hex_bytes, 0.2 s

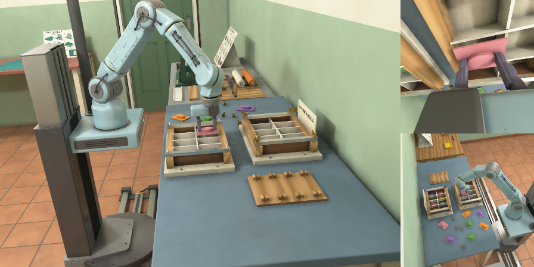R 14 516 1276, 1 100 0, -100 1 -6, 45. Base. Camera 603, -3 39 92, 100 7 0

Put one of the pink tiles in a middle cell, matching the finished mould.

8028008387E47F87E6819800800800
